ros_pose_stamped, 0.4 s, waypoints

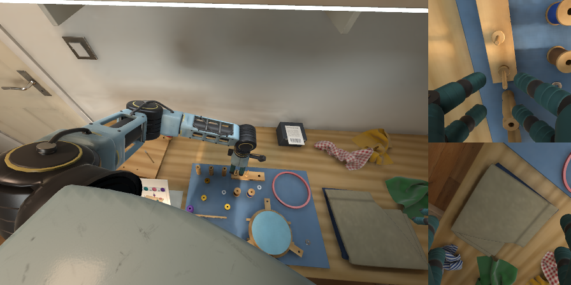R 378 -441 322, 0 0 -100, 50 87 1, 112, tips 19 -66 131, 19 66 131, -19 66 131, -19 -66 131. L 418 84 100, 0 0 -100, -97 -25 0, 25, tips 18 21 131, 19 -21 131, -19 -21 131, -19 21 131. Base. Head 29 57. Camera 114 32 749, 47 26 -84, 48 -88 0
right_pose: {position: {x: 0.3780, y: -0.4406, z: 0.3220}, orientation: {x: 0.257, y: 0.966, z: 0.002, w: 0.001}}
right_gripper: {position: 0.1117}
right_thumb: {thumb_x: 0.0186, thumb_y: -0.0659, thumb_z: 0.1311}
right_index: {index_x: 0.0186, index_y: 0.0657, index_z: 0.1312}
right_middle: {middle_x: -0.0186, middle_y: 0.0657, middle_z: 0.1312}
right_ring: {ring_x: -0.0186, ring_y: -0.0657, ring_z: 0.1312}
left_pose: {position: {x: 0.4183, y: 0.0841, z: 0.0999}, orientation: {x: -0.789, y: 0.614, z: 0.000, w: 0.002}}
left_gripper: {position: 0.0252}
left_thumb: {thumb_x: 0.0185, thumb_y: 0.0209, thumb_z: 0.1310}
left_index: {index_x: 0.0186, index_y: -0.0206, index_z: 0.1309}
left_middle: {middle_x: -0.0186, middle_y: -0.0210, middle_z: 0.1308}
left_ring: {ring_x: -0.0186, ring_y: 0.0208, ring_z: 0.1311}
base: {forward: 0.0000, left: 0.0000, turn_left: 0.000}
head: {pan: 0.500, tilt: 1.000}

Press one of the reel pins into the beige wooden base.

right_pose: {position: {x: 0.3780, y: -0.4408, z: 0.3218}, orientation: {x: 0.257, y: 0.966, z: 0.003, w: 0.002}}
left_pose: {position: {x: 0.4249, y: 0.0738, z: 0.1045}, orientation: {x: -0.654, y: 0.756, z: 0.001, w: 0.002}}
left_gripper: {position: 0.0253}
left_thumb: {thumb_x: 0.0185, thumb_y: 0.0210, thumb_z: 0.1310}
left_index: {index_x: 0.0186, index_y: -0.0209, index_z: 0.1310}
left_middle: {middle_x: -0.0186, middle_y: -0.0206, middle_z: 0.1309}
left_ring: {ring_x: -0.0186, ring_y: 0.0212, ring_z: 0.1312}
base: {forward: -0.0001, left: 0.0000, turn_left: 0.000}
head: {pan: 0.499, tilt: 0.998}
